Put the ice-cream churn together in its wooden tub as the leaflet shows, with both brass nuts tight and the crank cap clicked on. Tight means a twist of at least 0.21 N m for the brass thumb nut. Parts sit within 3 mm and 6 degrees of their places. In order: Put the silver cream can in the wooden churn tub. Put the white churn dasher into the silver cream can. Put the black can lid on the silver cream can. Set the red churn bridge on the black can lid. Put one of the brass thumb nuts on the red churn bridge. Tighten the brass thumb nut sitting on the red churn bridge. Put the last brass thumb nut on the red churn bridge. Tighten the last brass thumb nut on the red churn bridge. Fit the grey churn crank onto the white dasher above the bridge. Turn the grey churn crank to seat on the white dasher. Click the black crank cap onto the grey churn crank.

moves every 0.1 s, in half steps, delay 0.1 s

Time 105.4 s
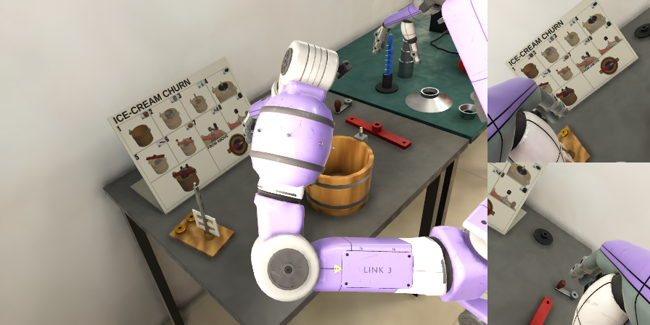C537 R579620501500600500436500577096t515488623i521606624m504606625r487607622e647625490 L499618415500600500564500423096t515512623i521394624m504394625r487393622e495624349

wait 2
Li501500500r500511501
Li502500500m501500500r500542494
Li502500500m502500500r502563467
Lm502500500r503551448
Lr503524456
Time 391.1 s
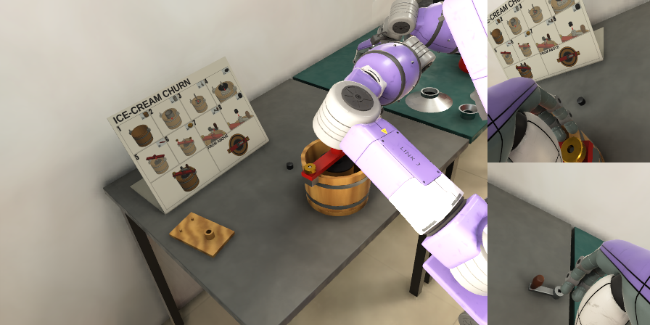C537 R571649533500600500458500591047t515516624i524577625m507578625r490540566e650625490 L552653473501600500595500469039t515480624i524426626m506426626r490460566e529601406

Lt500495500i500507500m500506500
Lt500489500i500512500m500512500
Lt500494499i499503499m500503499
Lt501481495i498509497m500509496r500500498
Lt500499500i500501500m500503500r500500501
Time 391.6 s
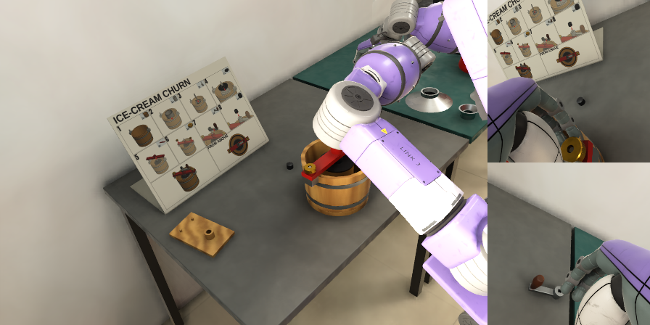C537 R571649533500600500458500591047t515516624i524577625m507578625r490540566e650625490 L552653473500600500595500469022t515472624i524434625m506435625r490460565e529601406

Lt500497500i500503500m500502500r500500501
Lt502481494i499510497m500508497r500500499
Lt504467486i498517494m500515493r500500497
Lt503475490i498512496m500511495
Lt502475491i498513496m499512496r500500497
Lt502476491r500500497
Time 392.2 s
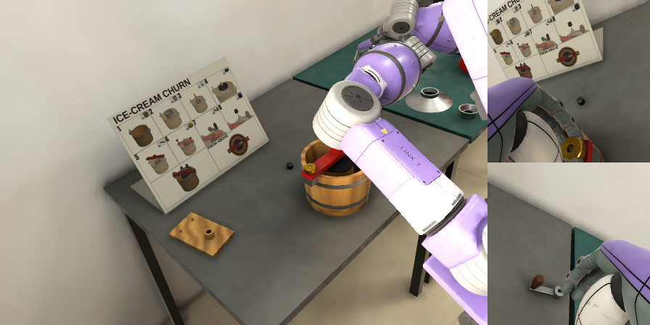C537 R571649533500600500458500591047t515516624i524577625m507578625r490540566e650625490 L552653472500600500595500469019t516470623i524435625m506436624r490460563e529601406

Lt502478492i498512496m500511496
Lt502480493i498511497m500509497r500500497
Lt502481494i498510497m500508497
Lt501482494i498509497r500499497
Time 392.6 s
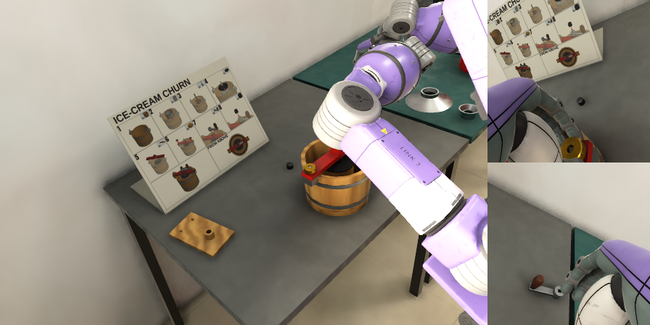C537 R571649533500600500458500591047t515516624i524577625m507578625r490540566e650625490 L552653473500600500595500469019t516470624i524435625m506436625r490459559e529600406

Lt501484495i499509498m500507497
Lr500499498
Lt501485496i499508498r500499499
Lm500506498r500499499
L500502500500506500500r500499499
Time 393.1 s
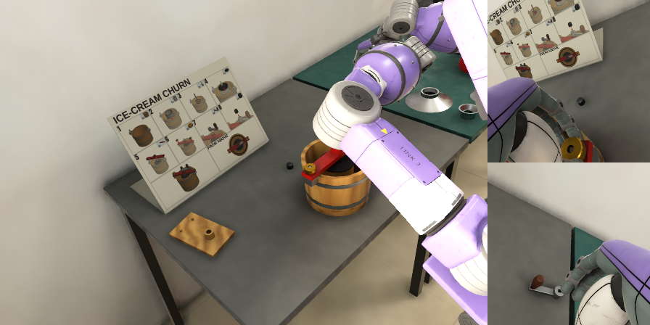C537 R571649533500600500458500591047t515516624i524577625m507578625r490540566e650625490 L552653473500600500595500469020t515471624i524436625m506436625r490458556e529600406

L500502500500516500500t501485496
L499502499500528500500t501486496i499507498
L499502499500540500500t501484495i499508498
L500502500500548500500t501483494i499509497m500507497
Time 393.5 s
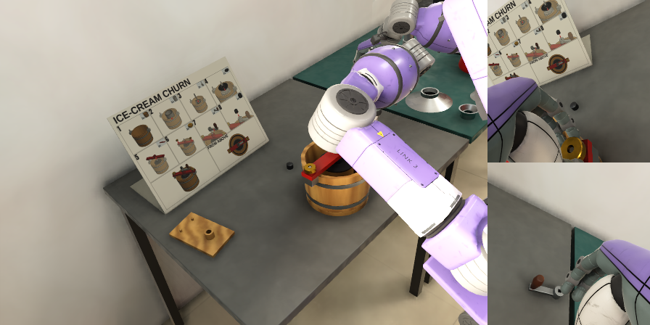C537 R571649533500600500458500591047t515516624i524577625m507578625r490540566e650625490 L552653473500600500587500451020t516471624i524435625m506436625r490457556e525601403

L500502500500550500500t501481494i498510497m500508497
L499502501500550500500t501480493
L499502501500550500500t501478492i498512496m500509496e466510469
L499502501500550500500m500510496
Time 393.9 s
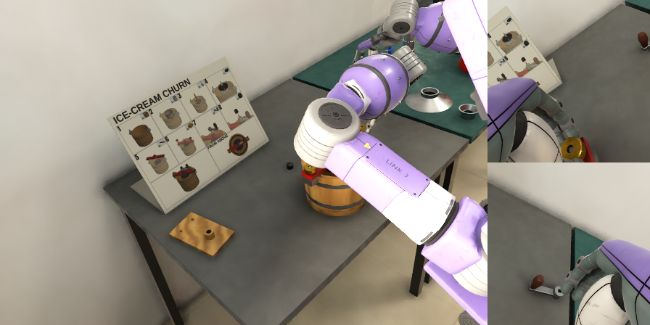C537 R571649533500600500458500591047t515516624i524577625m507578625r490540566e650625490 L552653473500600500563500423019t516470624i524435625m506436625r490457556e517603397

L499502501500550500500
L499500501499550499500t502477492
L499500501499550499500
L499500501501550499500
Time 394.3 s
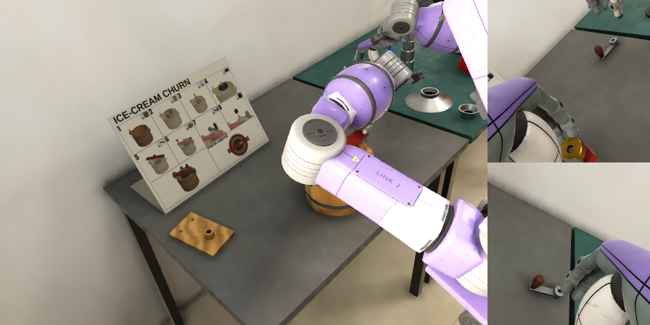C537 R571649533500600500458500591047t515516624i524577625m507578625r490540566e650625490 L552653473500600499531499405019t515470624i524436625m506437624r490457556e511608391

L499500501501552499500t502479493i498511497m500509497e476522476
L499500501500550500500
L499502501500550500500
L499502501500552500500t501481494i498510497m500507497
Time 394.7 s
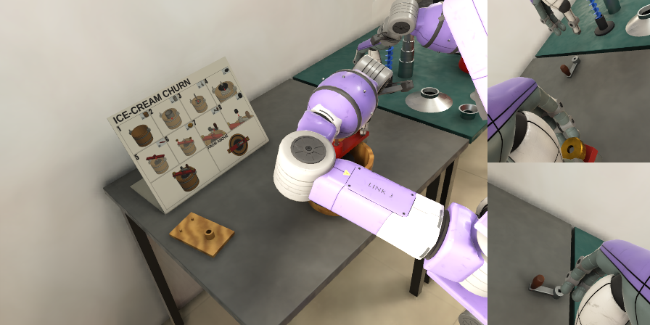C537 R571649533500600500458500591047t515516624i524577625m507578625r490540566e650625490 L552653473500600500494500400019t516471624i524436625m506437625r490457556e507613387

L500502503500550500500t501482494i499509497
L501502501499550499500m500506497
L499502501499550499500t500483495m500506498
L499502501500550500500t500482494e501524511
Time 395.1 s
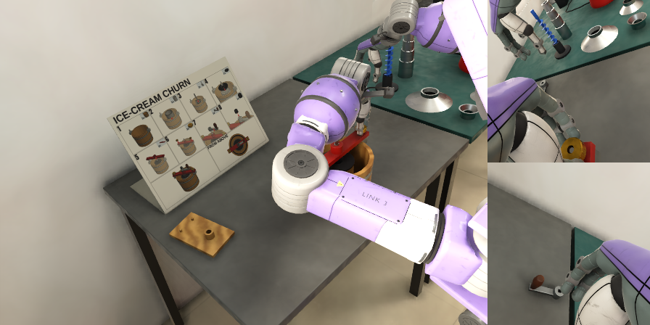C537 R571649533500600500458500591047t515516624i524577625m507578625r490540566e650625490 L552653473500600500458500409019t516471624i524436625m506437624r490457556e505619388

L500500500500550500500t500480493m500507497
L501500501500550500500i498510497
L501502501500550500500t501480493m500508497
L501502501500552500500t501479493
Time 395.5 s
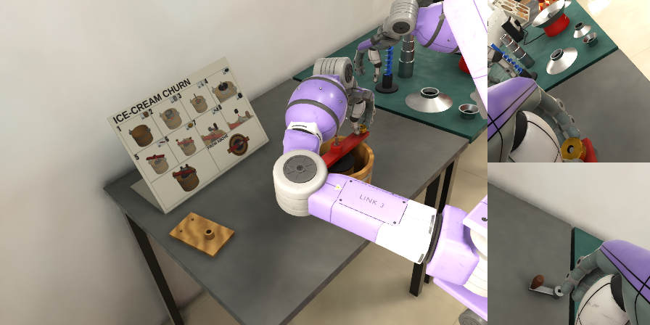C537 R571649533500600500458500591047t515516624i524577625m507578625r490540566e650625490 L552653473500600500428500431019t516471624i524436625m506437624r490457556e506624392

L500500503500552500500t501478493i498511497
L500500503499552501500m500509497e524504533
L499502501499552501500
L500500500499544501500t501480494m500508497
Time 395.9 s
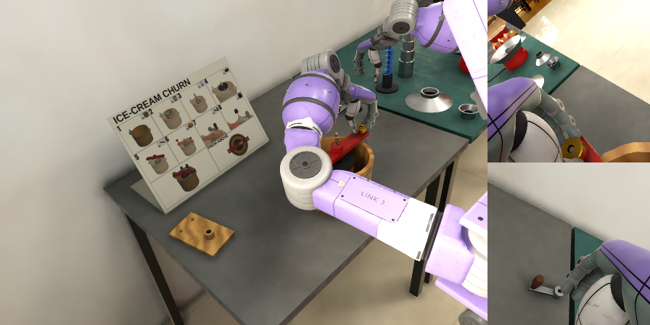C537 R571649533500600500458500591047t515516624i524577625m507578625r490540566e650625490 L552653473500600500406500466019t516470624i524435625m506436625r490457556e511626399

L501502501500534500500t500482494i498510497
L501502501500522500500t500483494m500507497
L500502500499510501500
Lt500484495i499509497
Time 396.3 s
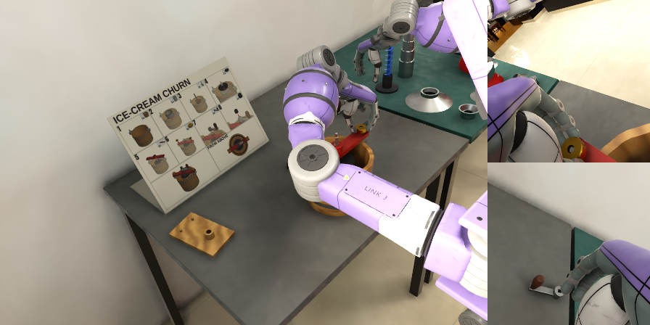C537 R571649533500600500458500591047t515516624i524577625m507578625r490540566e650625490 L552653473501600500402501479019t516470624i523435625m506436625r490457556e514627403

Lt500482494i499510497
Lt500480494m500508497
Lt500490498i499505499m500504499
Lt501500500i499500500m500501500
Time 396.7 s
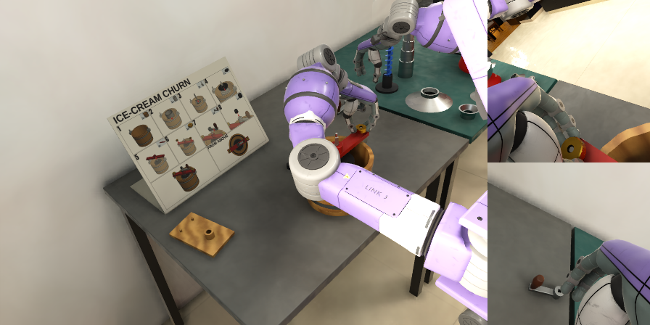C537 R571649533500600500458500591047t515516624i524577625m507578625r490540566e650625490 L552653473500600500402500479021t516471624i524435625m506436625r490457556e515627403

Lt500501500i499499500m500499500
Lt500501500i500498500m500498500
Lt500502500i500498500m500498500
L500500500t500503500i500497500m500497500
Lt500508500i500493500m500491500r500501504
Lm500493500r500502506
Lr500503507
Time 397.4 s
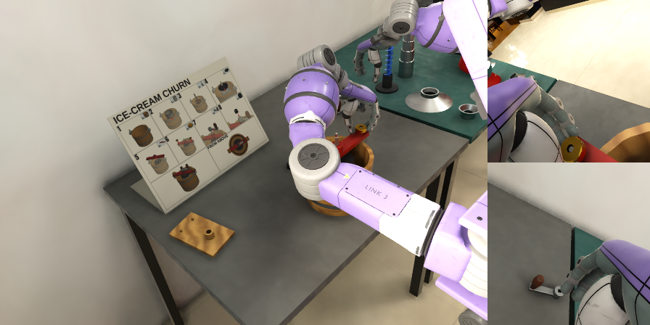C537 R571649533500600500458500591047t515516624i524577625m507578625r490540566e650625490 L552654473500600500402500479034t516477624i524429626m506429625r490458558e515627403

Lt499502500r500501505
Lr500500504
hold
Lr500500502
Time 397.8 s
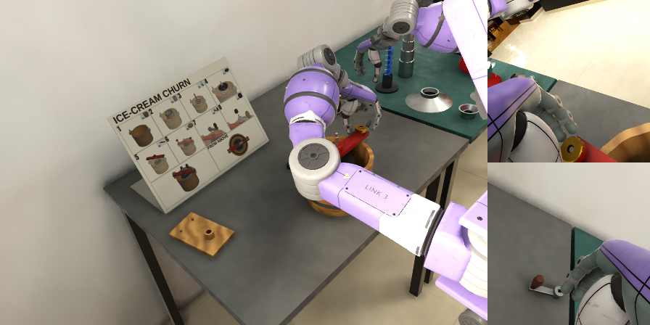C537 R571649533500600500458500591047t515516624i524577625m507578625r490540566e650625490 L552654473500600500402500479039t515481624i524426626m506426625r490460565e515627403

hold
hold
L500500500500486500500
L500500500500470500500
L500500500500452500500e470492459
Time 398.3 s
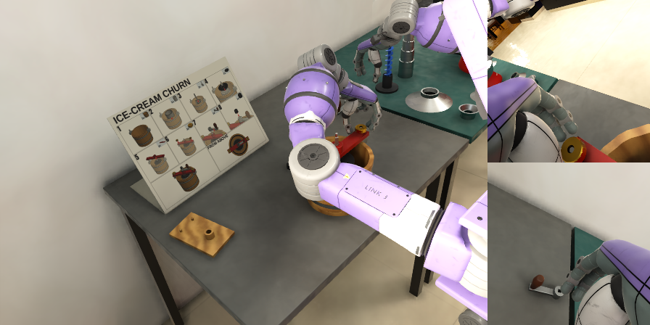C537 R571649533500600500458500591047t515516624i524577625m507578625r490540566e650625490 L552654473500600500404500472040t515481624i524426626m506426625r490460566e513627401

L500500500500438500500
L501500499501430499500
L501500499501428499500
L499500499500428500500e483466463
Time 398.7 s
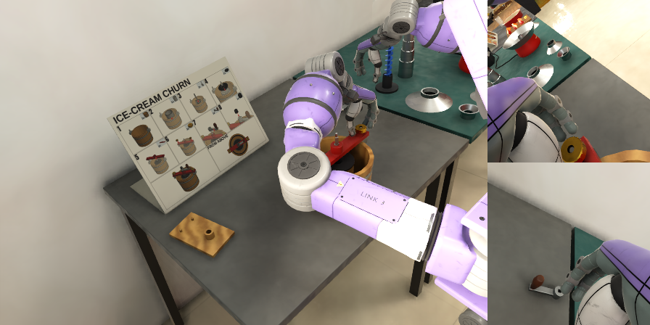C537 R571649533500600500458500591047t515516624i524577625m507578625r490540566e650625490 L552654473500600500431500428040t515481624i524426626m506426625r490460566e506623391

L499500499500428500500
L501498499501430499500
L501498499501432499500
L500500500500428500500e514454499
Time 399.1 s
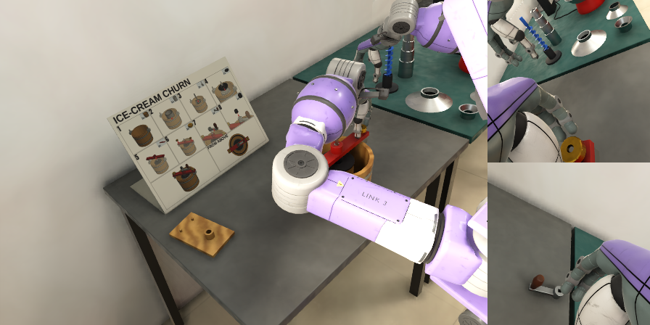C537 R571649533500600500458500591047t515516624i524577625m507578625r490540566e650625490 L552654473500600500469500405040t515481624i524426626m506426625r490460566e505615387

L500500500500428500500
L503500500500428500500
L503500500500428500500
L500500500500428500500e537464531
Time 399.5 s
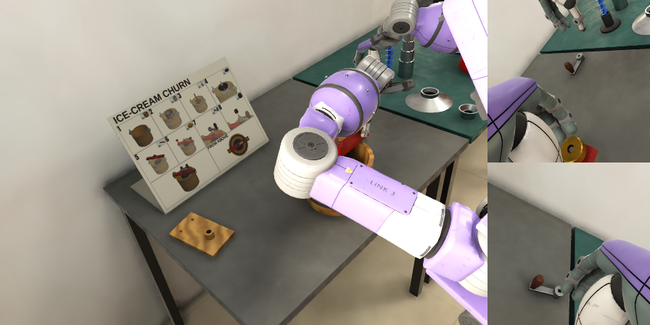C537 R571649533500600500458500591047t515516624i524577625m507578625r490540566e650625490 L552654473500600500528500404040t515481624i524426626m506426625r490460566e511607390

L500500500500428500500
L500500500500430500500
L501500501500430500500
L501500501500430500500
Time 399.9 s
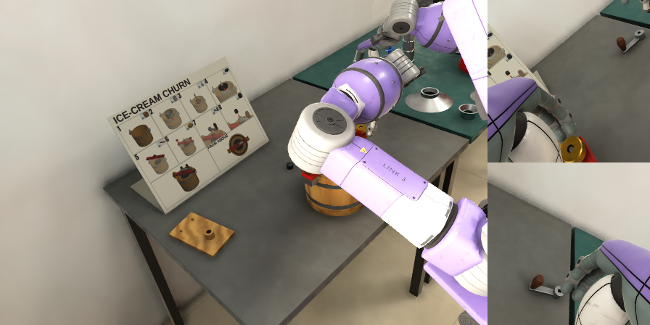C537 R571649533500600500458500591047t515516624i524577625m507578625r490540566e650625490 L552654473500600500572500431040t515481624i524426626m506426625r490460566e519602398

L503500500499432501500
L503500500499444501500
L503500500500460500500
L500500500500478500500
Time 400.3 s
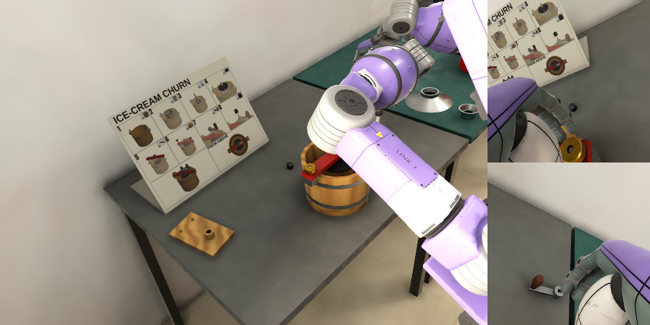C537 R571649533500600500458500591047t515516624i524577625m507578625r490540566e650625490 L552654473500600500593500463040t515481624i524426626m506426625r490460566e528601406

hold
hold
hold
Lt500494500i500506500m500505500
Lt500489500i500511500m500511500
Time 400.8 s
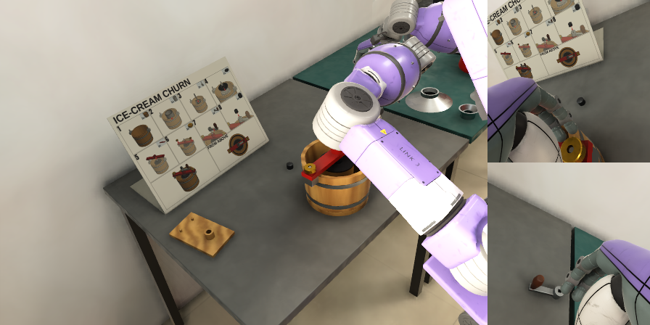C537 R571649533500600500458500591047t515516624i524577625m507578625r490540566e650625490 L552654473500600500595500469037t515480624i524427626m506427625r490460566e529601406

Lt501494499i500503499m500502499
Lt502481495i499509497m500509497r500500498
Lt500498500i500504500m500504500r500500501
Lt500504501i500497501m500503501r500500501
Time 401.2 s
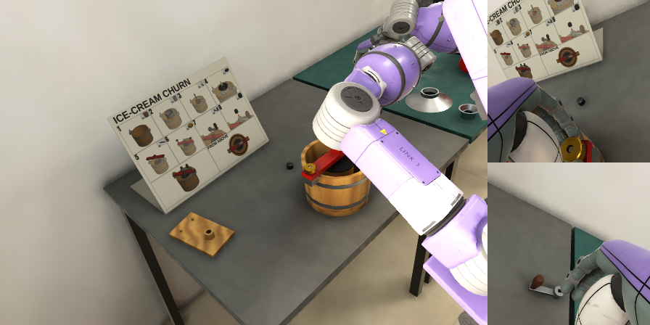C537 R571649533500600500458500591047t515516624i524577625m507578625r490540566e650625490 L552653473500600500595500469024t515473624i524433625m506435625r490460566e529601406

Lt501489497i499504499m500503499r500500499
Lt503471489i498512496m500510495r500500497
Li498513495m499512494
Lt502474491i498513496r500500497
Lt502476491r500500497
Li499512497m500511496
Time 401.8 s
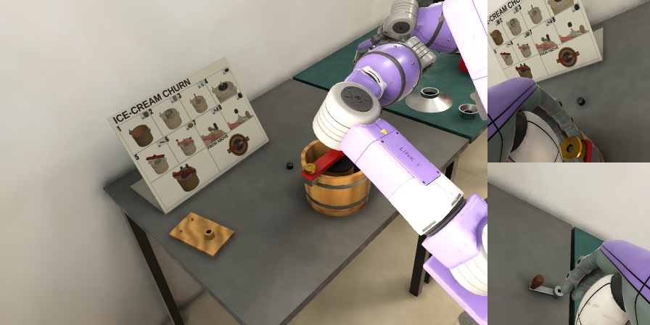C537 R571649533500600500458500591047t515516624i524577625m507578625r490540566e650625490 L552654473500600500595500469019t515470624i523435625m505436624r490460562e529601406

Lt502477492r500500497
Lt502478492i499511497m501510496
Lt502479493r500499497
Lt501480493i498510497m500509497
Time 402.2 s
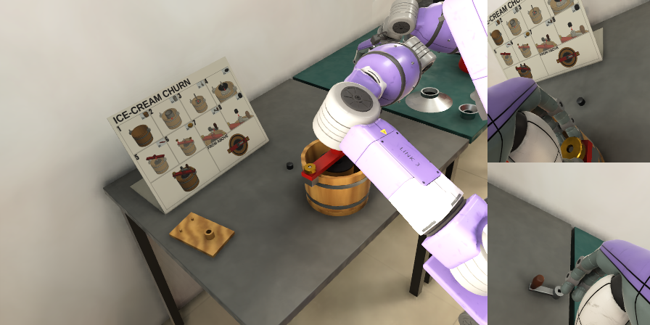C537 R571649533500600500458500591047t515516624i524577625m507578625r490540566e650625490 L552654473500600500595500469019t516470624i524435625m506436624r490460559e529601406

Lt501481494i498509497m500508497r500499498
Lt501482494r500499498
Li499508497
L500500500500506500500t501483495i499508498m500507497r500499499
L499500499500516500500r500499500
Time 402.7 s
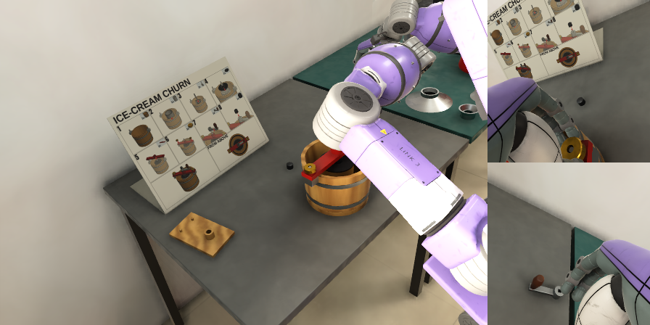C537 R571649533500600500458500591047t515516624i524577625m507578625r490540566e650625490 L552654473500600500595500469019t516470624i524435625m506436624r490458556e528601406

L499500499500528500500t501482494i499509498m499508497
L500500500500540500500
L500500500500548500500
L499500501500552500500t501480494i498510497m500509497e465504468
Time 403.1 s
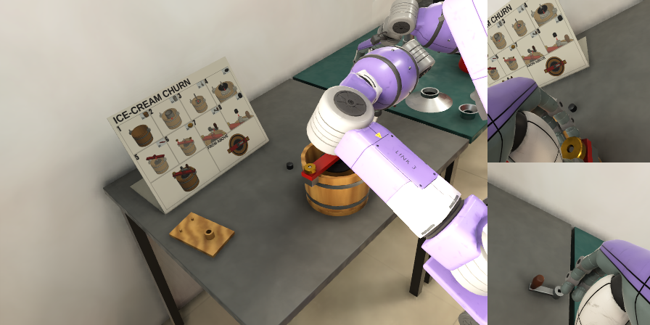C537 R571649533500600500458500591047t515516624i524577625m507578625r490540566e650625490 L552653473500600500585500448019t516470624i524435625m506436624r490457556e523602402

L499500501500552500500t501478492i498512496m500511496
L500500500500550500500t501476492
L500502500500550497500i498512496m500511496
L500502500500550497500
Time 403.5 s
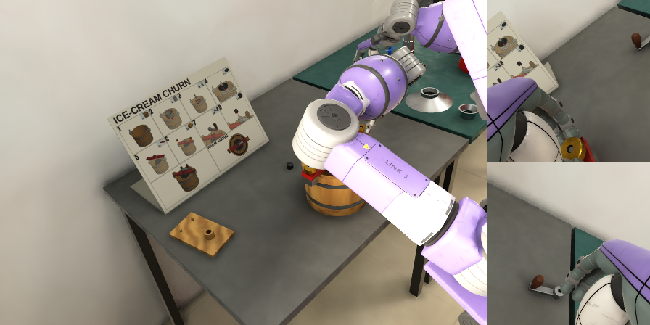C537 R571649533500600500458500591047t515516624i524577625m507578625r490540566e650625490 L552654473500600500556500417019t515470624i524436625m506436625r490457556e515605395

L497502500500550500500t502477492e470516470
L499502501500550500500
L499502501500550500500t501478493i499511497m500510497
L499502501500550500500t501479493
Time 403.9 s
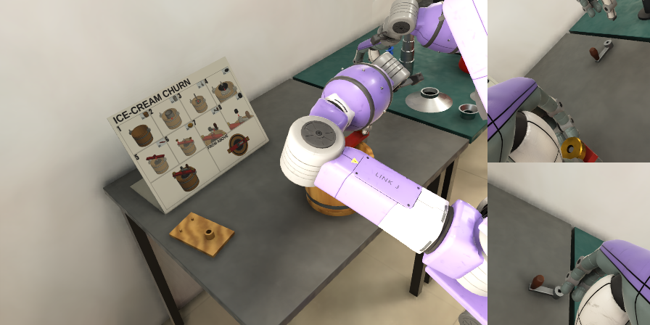C537 R571649533500600500458500591047t515516624i524577625m507578625r490540566e650625490 L552654473500600500522500402019t516470624i523436625m506436625r490457556e509609390

L499502501500550500500i499510497m500509496
L499502501499550499500t501480493
L500502500499550499500t500481494i498508498m500508497e488522492
L500502500501552499500t500482494m500507497
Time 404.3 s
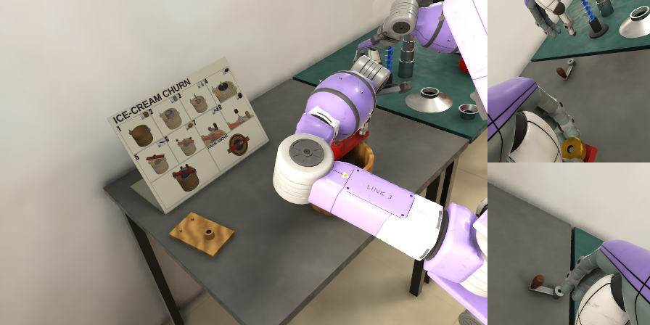C537 R571649533500600500458500591047t515516624i524577625m507578625r490540566e650625490 L552654473500600500490500401019t515471624i524436625m506437625r490457556e506614387

L500500500501550499500
L499502501500550500500
L499502501499552501500
L499502501500552500500
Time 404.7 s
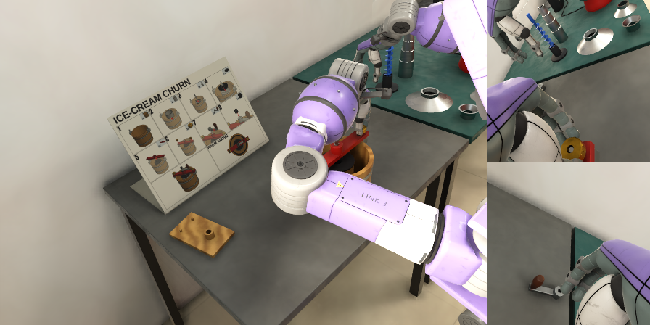C537 R571649533500600500458500591047t515516624i524577625m507578625r490540566e650625490 L552654473500600500454500411020t515470624i523435625m506436625r490457556e505621388

L499502501500552500500
L499502501500550500500e511518524
L499502501499550501500t501481494i499510497m500509497
L500502503499550501500
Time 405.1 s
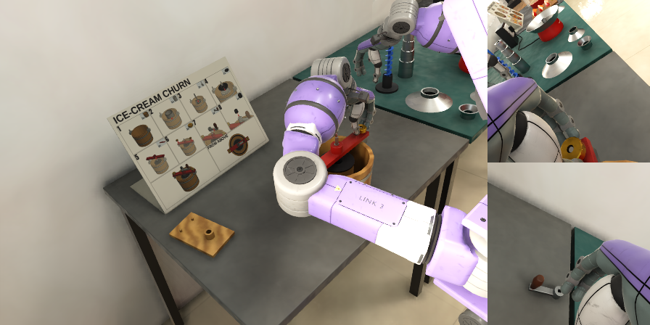C537 R571649533500600500458500591047t515516624i524577625m507578625r490540566e650625490 L552654473500600500425501434019t515470624i523435625m506436625r490457556e507625393

L500502503499550501500
L500500500500552500500
L500502500500546500500e526496531
L500502500499534501500
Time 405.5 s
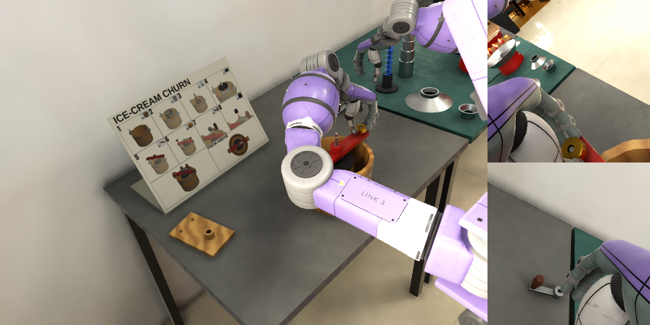C537 R571649533500600500458500591047t515516624i524577625m507578625r490540566e650625490 L552654473501600501406501466019t516470624i524435625m506436625r490457556e512627400

L500500500499522501500
L500502500499510501500
hold
Lt500482495m499508497
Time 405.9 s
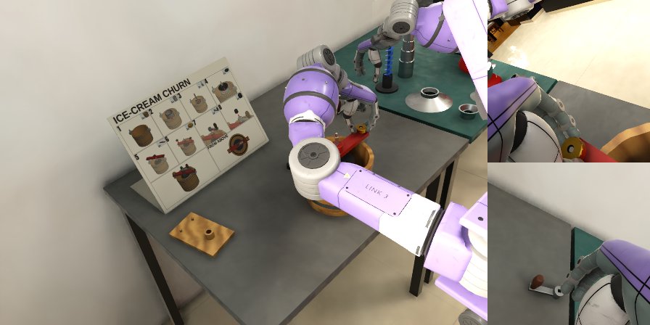C537 R571649533500600500458500591047t515516624i524577625m507578625r490540566e650625490 L552654473500600500402500479019t516470624i524435625m506436625r490457556e515626403

hold
Lt500491498i499505499m500504499
Lt501500500i500500501m501500500
Lt500501500i500499500m501499500
Lt500501500i500498500m500498500
Lt500502499i500498499
Lt500503500i500497500m500497500
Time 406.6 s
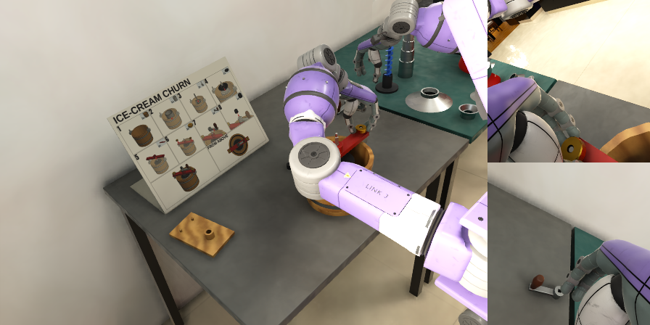C537 R571649533500600500458500591047t515516624i524577625m507578625r490540566e650625490 L552654473500600500402500479025t515473624i524433625m506433625r490457556e515626403

Lt500508500i500493500m500491500r500501504
Lm500492500r500502506
Lm500495500r500503507
Lr500501505
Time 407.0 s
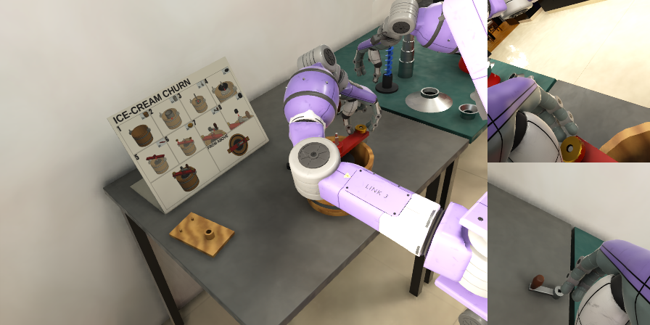C537 R571649533500600500458500591047t515516624i524577625m507578625r490540566e650625490 L552654473500600500402500479039t515480624i524426626m506426625r490459562e515626403

Lr500500504
hold
hold
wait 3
L500500500500486500500
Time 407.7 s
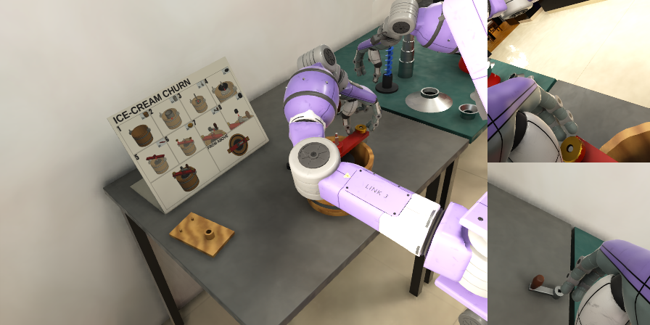C537 R571649533500600500458500591047t515516624i524577625m507578625r490540566e650625490 L552654473500600500402500479040t515481624i524426626m506426625r490459566e515626403

L500500500500470500500
L500500500500450500500
L500500500500436500500
L500498500500430500500
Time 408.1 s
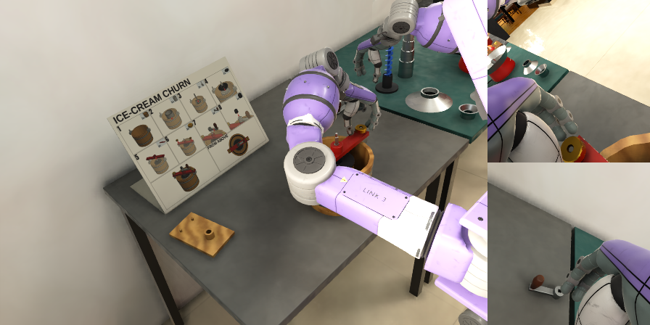C537 R571649533500600500458500591047t515516624i524577625m507578625r490540566e650625490 L552654473500600499415499448040t515481624i524426626m506426625r490459566e509626396

L500498500501430499500e475474456
L501500499501430499500
L500500497500430500500
L501500499500430500500
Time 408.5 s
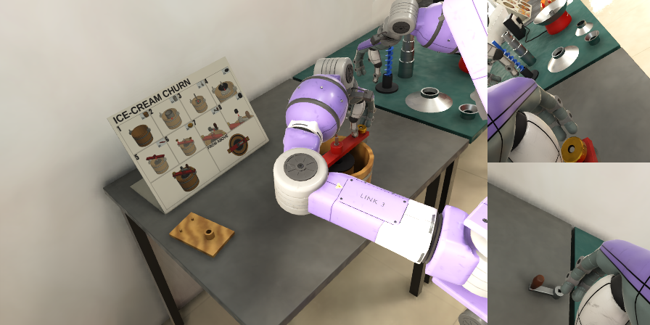C537 R571649533500600500458500591047t515516624i524577625m507578625r490540566e650625490 L552654473500600500446499416040t515481624i524426626m506426625r490459566e505619388

L501500499500430500500
L500500500501430499500e513456498
L500500500501428499500
L500498500500428500500
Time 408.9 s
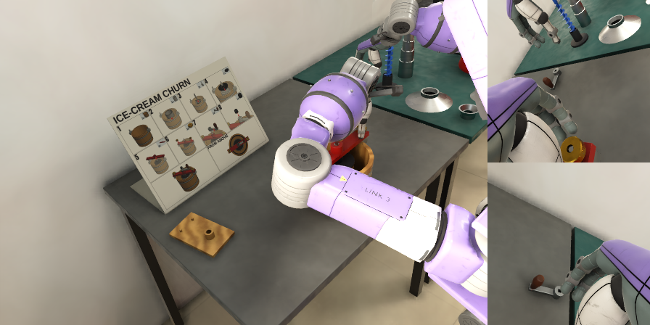C537 R571649533500600500458500591047t515516624i524577625m507578625r490540566e650625490 L552654473500600500502500400040t515481624i524426626m506426625r490459566e507611387

L501500501500428500500
L501500501500430500500e538462532
L501500499500428500500
L501500499499430501500
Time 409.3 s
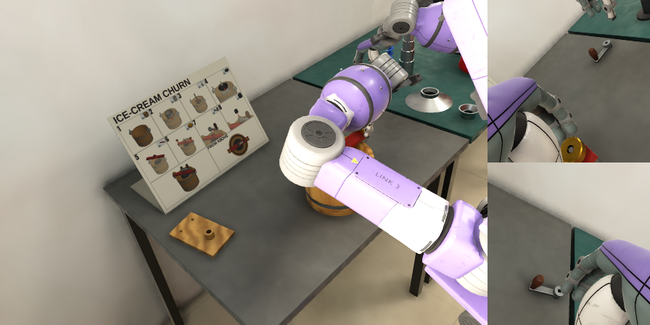C537 R571649533500600500458500591047t515516624i524577625m507578625r490540566e650625490 L552654473500600500546500411040t515481624i524426626m506426625r490459566e515603393

L500500500499430501500
L500500500500428500500
L501500499500430500500
L503502500500444500500
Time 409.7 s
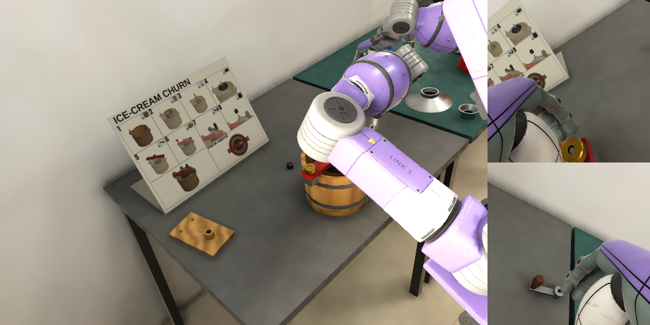C537 R571649533500600500458500591047t515516624i524577625m507578625r490540566e650625490 L552654473500600500584500446040t515481624i524426626m506426625r490459566e524601403

L503500500499460501500
L500500500499478501500
L500500500
hold
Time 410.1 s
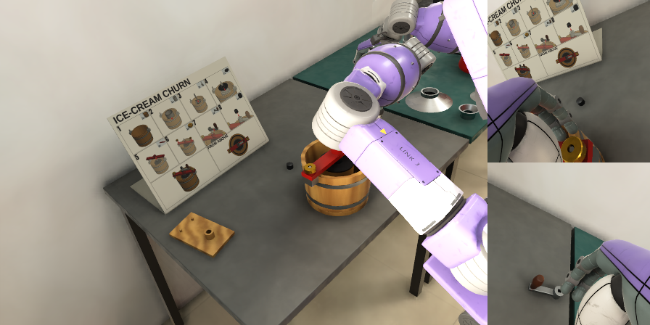C537 R571649533500600500458500591047t515516624i524577625m507578625r490540566e650625490 L552654473500600500595500470040t515481624i524426626m506426625r490459566e529601406

hold
Lt500495500i500507500m500506500
Lt500489500i500511500m500511500
Lt500494499i499503499m500503499
Lt501481495i499509497m500509497r500500498
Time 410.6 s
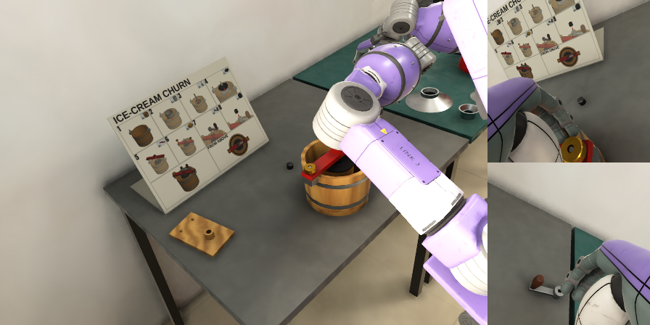C537 R571649533500600500458500591047t515516624i524577625m507578625r490540566e650625490 L552654472500600500595500469025t515474624i524434626m506433625r490459566e529601406

Lt500502500i500501500m500504500r500501500
Lt501490498i499507499m500506499r500500499
Lt502476492i498514496m499511496r500500498
Lt503471489i498515495m499511495r500500497
